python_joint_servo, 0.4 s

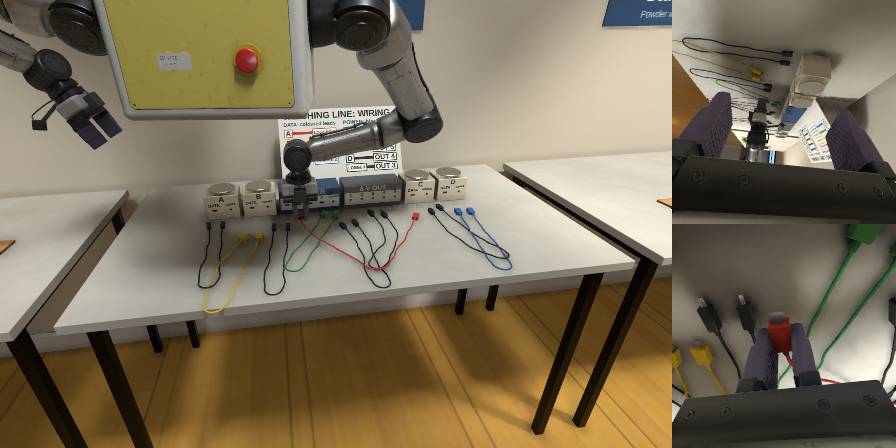R joints 47 30 -106 117 39 -78 87, 260 -83 790, 0 0 -100, 18 -98 0, 17. L joints 38 111 -75 140 105 -38 -66, 223 384 1029, 8 -46 -88, 99 17 0, 94. Torso joints 430. Base. Camera -706 -210 1270, 88 3 -47, 2 -100 -2
right.servo_j([0.828, 0.528, -1.844, 2.044, 0.685, -1.363, 1.524])
right.gripper.move(0.017)
left.servo_j([0.655, 1.940, -1.308, 2.436, 1.832, -0.662, -1.159])
left.gripper.move(0.094)
torso.move(0.430)
base.move(0.000, 0.000, 0.000)

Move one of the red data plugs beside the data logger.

right.servo_j([0.851, 0.503, -1.816, 1.957, 0.740, -1.330, 1.467])
right.gripper.move(0.000)
left.servo_j([0.654, 1.939, -1.309, 2.435, 1.830, -0.661, -1.159])
